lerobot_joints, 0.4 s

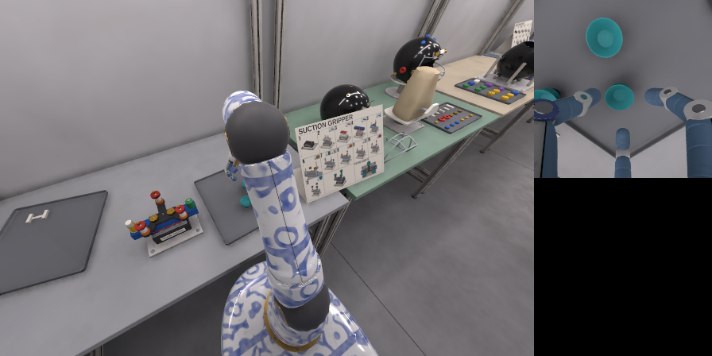R joints -3 25 -16 97 8 60 -36, 519 -80 98, -1 1 -100, 94 34 0, 57, tips 0 -36 147, 31 18 147, -32 18 146. Torso joints 513. Base. Head -30 47. Camera 9 111 657, 59 -34 -73, -50 -87 0
{"j1.pos": -2.7, "j2.pos": 25.1, "j3.pos": -16.4, "j4.pos": 96.8, "j5.pos": 8.3, "j6.pos": 59.7, "j7.pos": -36.4, "grip.pos": 40, "thumb_x.pos": 0.0, "thumb_y.pos": -36.3, "thumb_z.pos": 146.6, "index_x.pos": 31.3, "index_y.pos": 18.5, "index_z.pos": 146.7, "middle_x.pos": -31.7, "middle_y.pos": 18.1, "middle_z.pos": 146.3, "t1.pos": 512.9, "forward.pos": 0.0, "left.pos": 0.0, "turn_left.pos": 0.0, "pan.pos": -30.0, "tilt.pos": 46.9}

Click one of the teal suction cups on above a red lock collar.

{"j1.pos": -0.2, "j2.pos": 28.5, "j3.pos": -14.9, "j4.pos": 98.5, "j5.pos": 8.7, "j6.pos": 54.1, "j7.pos": -43.1, "grip.pos": 40, "thumb_x.pos": 0.0, "thumb_y.pos": -36.7, "thumb_z.pos": 146.5, "index_x.pos": 31.4, "index_y.pos": 18.6, "index_z.pos": 146.7, "middle_x.pos": -31.8, "middle_y.pos": 18.1, "middle_z.pos": 146.2, "t1.pos": 512.9, "forward.pos": 0.0, "left.pos": 0.0, "turn_left.pos": 0.0, "pan.pos": -30.0, "tilt.pos": 46.9}
